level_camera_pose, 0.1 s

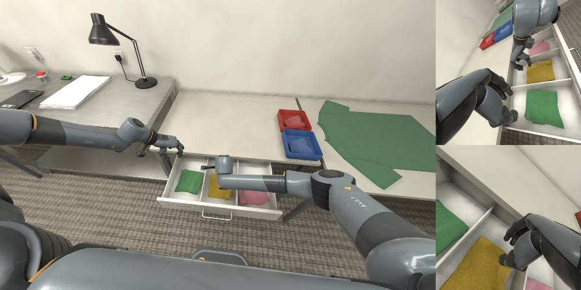R 16 713 410, -1 99 -10, 10 10 99, 30, tips 17 24 123, 26 70 124, 6 70 124, -13 40 67. L -209 567 407, -3 100 -1, -91 -3 -42, 33, tips 17 -22 123, 26 -71 125, 6 -72 125, -13 -40 67. Base. Head 6 50. Camera 1484, 0 77 64, 100 0 0
R504678352499599490510510599030t500500500i500500500m500500500r500500500 L448642352497600499409497458033t500500500i500500500m500500500r500500500 B500500500 E500500

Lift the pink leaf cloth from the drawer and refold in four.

R504677352499600490510510599030 L448641352497600499410497457033i500499500m500499500
